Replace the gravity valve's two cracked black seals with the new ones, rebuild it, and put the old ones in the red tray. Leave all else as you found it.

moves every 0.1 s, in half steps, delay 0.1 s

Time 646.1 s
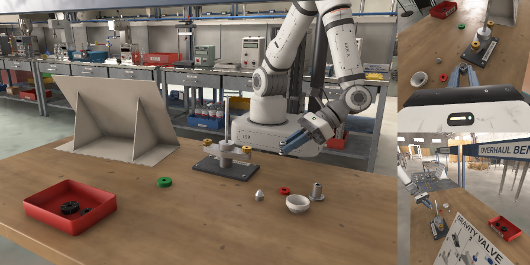C519 R557588461419558494493500600018e588473511

R489474505
R489474505
R489474505
R491474504
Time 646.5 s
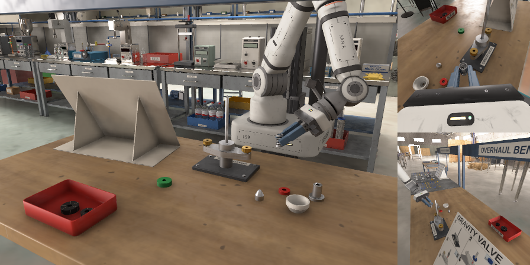C519 R555583462419558494493500600018e586470516

R491474504
R489474505
R489474505
R489474505
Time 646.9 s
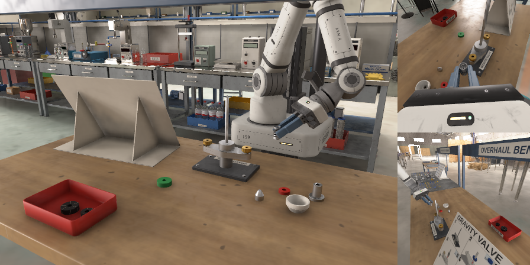C519 R552578463419558494493500600018e583467520

R489474505
R489474505
R489474505
R489474505
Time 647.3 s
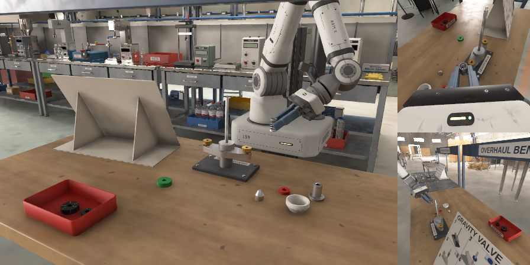C519 R550572464419558494493500600018e581464525

R489474505
R489474505
R487476506
R486476507
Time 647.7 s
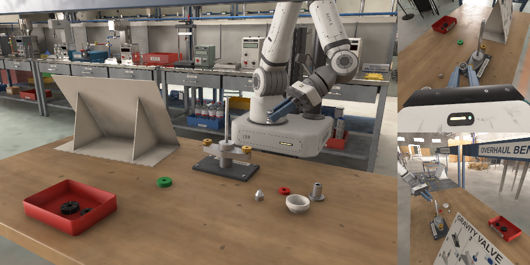C519 R547566465419558494493500600018e579462530

R486478507
R486476507
R486476507
R483478507
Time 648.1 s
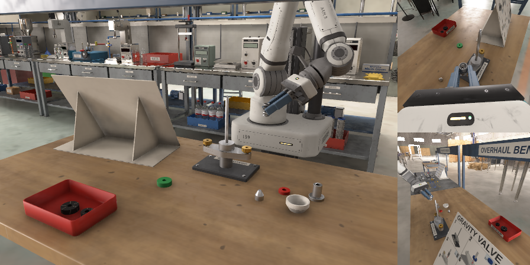C519 R545562466419558494493500600018e576460535

R483478507
R483478507
R484478509
R482478510
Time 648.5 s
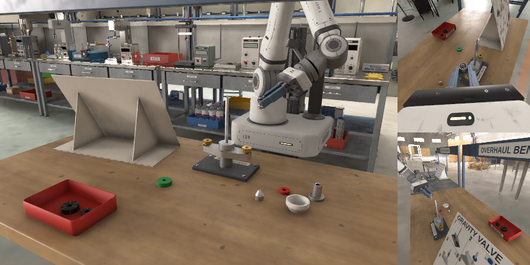C519 R541557468419558494493500600018e574459539

R481478508
R481480508
R481480508
R481480508
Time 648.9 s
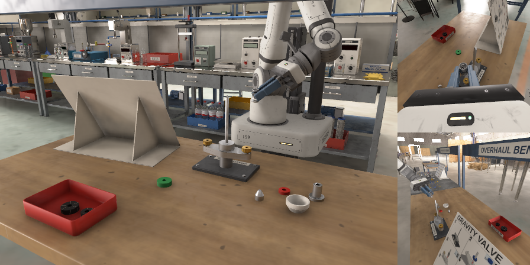C519 R537553470419558494493500600018e572457544

R481482508
R480484509
R478486510
R478488510
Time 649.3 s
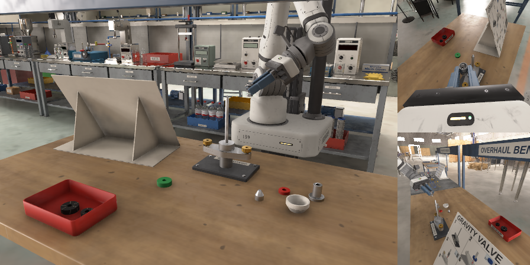C519 R533549471419558494493500600018e571456549

R478490510
R476492511
R475496513
R475498513
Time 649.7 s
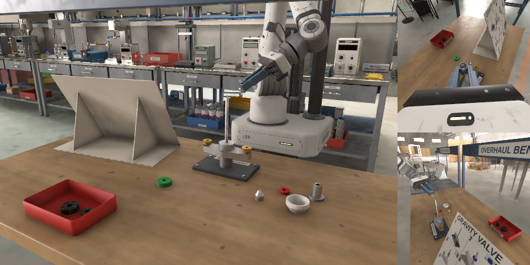C519 R528547474419558494493500600018e570456552

R476502511
R476502511
R478502510
R481502508
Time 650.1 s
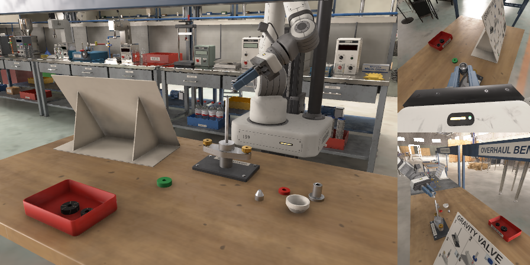C519 R523547476419558495493500600018e569456555

R485502506
R489500505
R491500504
hold
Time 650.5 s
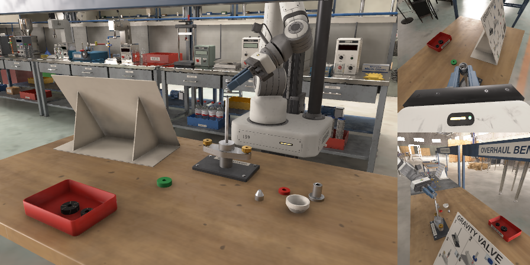C519 R520547477419558495493500600018e568455556

hold
hold
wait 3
R500504500
R500506500
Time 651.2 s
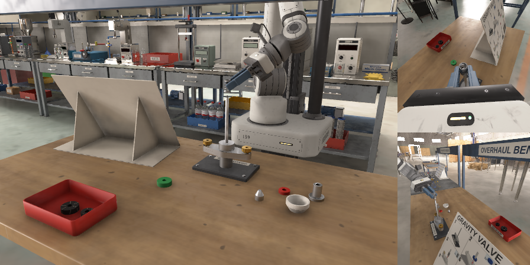C519 R519547478419558494493500600018e568455556

R500506500
R500506500
R500506500
R500506500
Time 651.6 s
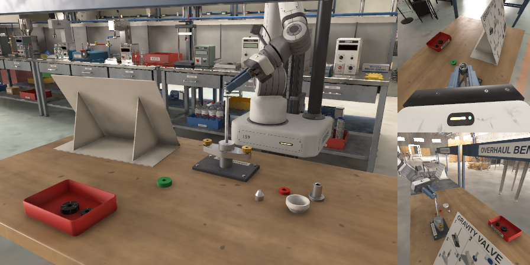C519 R519549478419558494493500600018e568456555

R500506500
R500506500
R500506500
R500506500
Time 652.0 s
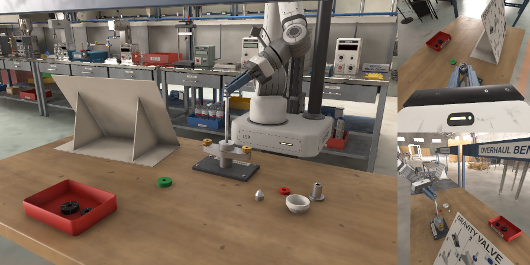C519 R519550478419558494493500600018e568456554

R500506500
R500508500
R500508500
R500506500
